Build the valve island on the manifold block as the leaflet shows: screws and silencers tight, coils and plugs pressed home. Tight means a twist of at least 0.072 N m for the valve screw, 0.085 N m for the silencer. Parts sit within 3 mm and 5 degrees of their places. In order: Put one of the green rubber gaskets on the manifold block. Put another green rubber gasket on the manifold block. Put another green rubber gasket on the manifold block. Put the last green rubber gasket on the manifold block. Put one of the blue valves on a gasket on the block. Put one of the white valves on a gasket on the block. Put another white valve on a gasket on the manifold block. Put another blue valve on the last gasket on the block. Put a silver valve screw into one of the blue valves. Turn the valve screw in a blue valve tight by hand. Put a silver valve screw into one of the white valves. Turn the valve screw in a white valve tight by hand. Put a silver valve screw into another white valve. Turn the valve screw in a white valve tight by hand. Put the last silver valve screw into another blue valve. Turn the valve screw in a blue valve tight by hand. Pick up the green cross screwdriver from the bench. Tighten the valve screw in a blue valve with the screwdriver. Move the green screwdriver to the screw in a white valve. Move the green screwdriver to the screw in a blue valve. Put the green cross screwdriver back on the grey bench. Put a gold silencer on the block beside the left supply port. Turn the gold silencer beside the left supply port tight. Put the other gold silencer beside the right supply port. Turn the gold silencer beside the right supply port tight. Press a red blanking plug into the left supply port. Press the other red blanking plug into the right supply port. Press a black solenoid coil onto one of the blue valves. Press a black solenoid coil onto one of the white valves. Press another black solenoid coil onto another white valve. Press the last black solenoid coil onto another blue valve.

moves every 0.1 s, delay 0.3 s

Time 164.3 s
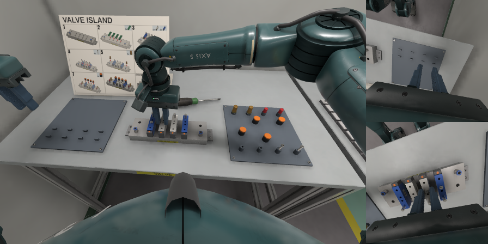C548 R486594335501600501400501503015e555526312 L399572327500600500400500507024e370532258 E500548

R500500500500468500500
hold
hold
R500500499500500500485
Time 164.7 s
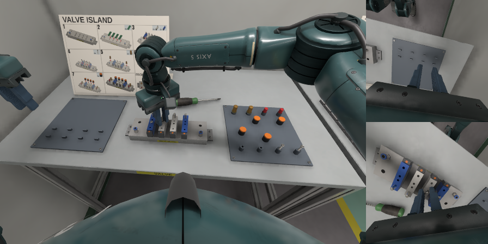C548 R486594335500600500429500430015e556528313 L399572326500600500400500507024e370532258 E500548

hold
hold
hold
R500499500500504500500
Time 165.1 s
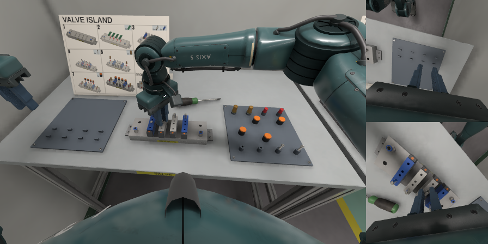C548 R486594335501600500436500423012e556528313 L399572326500600500400500507024e370532258 E500548

R500499500500523500500
R500499500500543499500
R500500500500553499500
R500499500500555500500
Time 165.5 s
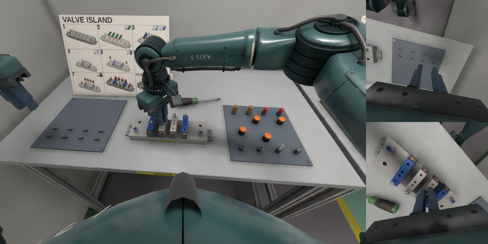C548 R486594335501600500434500425008e556528313 L399572326500600500400500507024e370532258 E500548

R500499500501555500500
R500499500501554499500
R500499500500554499500e497493499
R500499500500555500500
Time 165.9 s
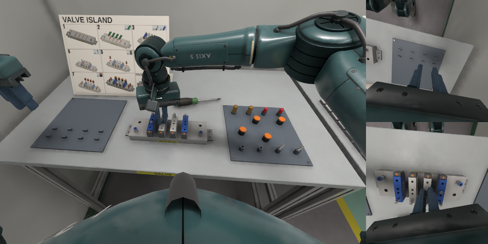C548 R486594335501600500401501488008e555527312 L399572326500600500400500507024e370532258 E500548

R500499500500555500500
R500499500500554500500
R500499500500555500500e497490498
R500499500500555499500
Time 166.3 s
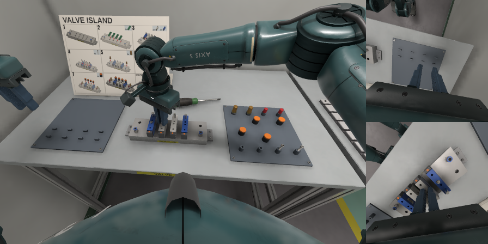C548 R486594335501600500424500565008e555524312 L399572327500600500400500507024e370532258 E500548

R500500500500555499500
R500500500501554499500
R500500500501554500500
R500500500501555500500
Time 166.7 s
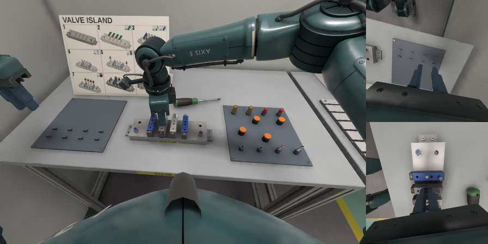C548 R486594335500600500497500600008e554521311 L399572326500600500400500507024e370532258 E500548

R500500501500555499500e494489496
R500500501500554499500
R500500501501554499500
R500500501501555500500
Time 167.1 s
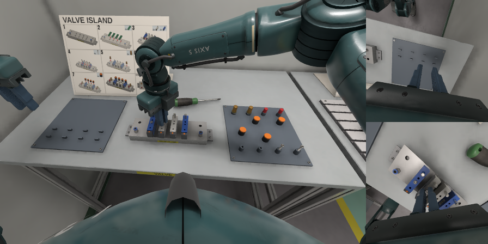C548 R486594335500600501571499570008e553518310 L399572326500600500400500507024e370532258 E500548

R500500501501555500500
R500500501500555499500
R500500501500555499500
R500500501501554499500
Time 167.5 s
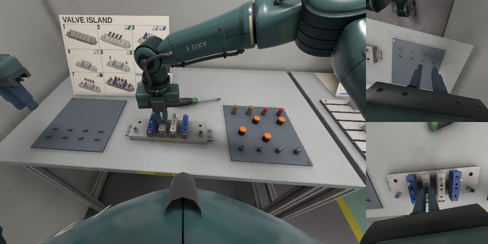C548 R486594335500600500600500496008e550513309 L399572327500600500400500507024e370532258 E500548

R500500501501554500500
R500500501500554500500e490486492
R500500501500555500500
R500500501501551499500
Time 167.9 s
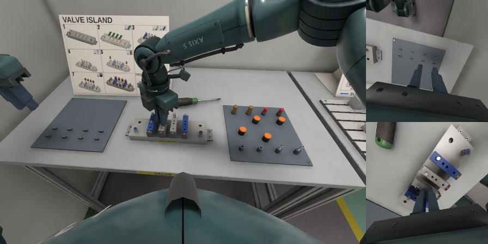C548 R486594335501600500564500423008e547509307 L399572327500600500400500507024e370532258 E500548

R500500501501532499500
hold
R500500501500501500500
hold
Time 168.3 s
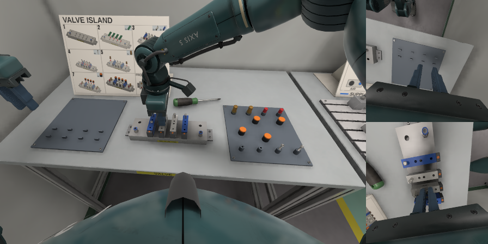C548 R486594335500600500489500401008e543503303 L399572327500600500400500507024e370532258 E500548

R500500501500496500510
R500500501500477500507
R500500500500456500500
R501500499500446500500
